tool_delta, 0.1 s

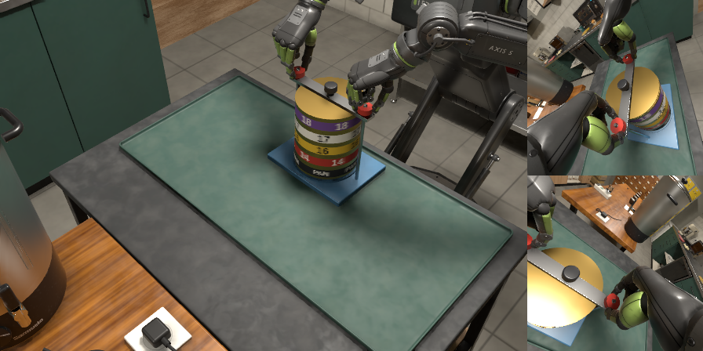R 53 668 1005, 1 100 -1, -71 0 -70, 11, tips 15 28 124, 16 65 126, 7 44 67, -10 40 60, -21 40 54. L 183 668 868, 0 100 -1, 97 0 -23, 11, tips 15 -29 123, 16 -67 125, 7 -44 67, -10 -40 60, -21 -40 55. Camera 899, -2 70 71, 100 3 0

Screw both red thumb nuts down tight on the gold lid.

R500499499500499539489t504532487i505466484m500500497r500501498l500500499 L502501500500501540489t502473489i505533486m500500497r500500498l500500498
